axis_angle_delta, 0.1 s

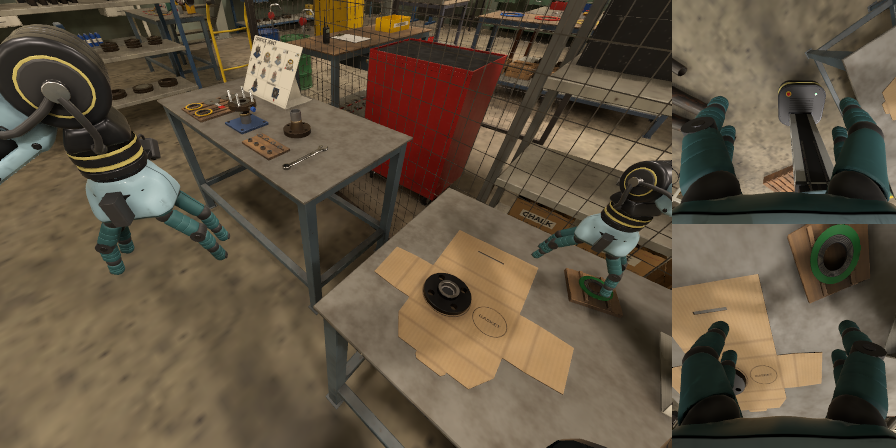R 385 -580 111, 0 1 -100, -86 -51 0, 112, tips 19 -65 131, 19 65 131, -19 65 131, -19 -65 132. L 419 165 292, 0 0 -100, 0 -100 0, 112, tips 19 66 131, 19 -66 131, -19 -66 131, -19 66 131. Base. Camera 133 -16 584, 70 -13 -70, -18 -98 0

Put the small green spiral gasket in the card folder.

right position: -1.6 -7.9 0.7; rotation: -0.03 -0.02 1.00 15.5; ring: 0.0 0.0 0.0
base: 0.0 0.0 0.0
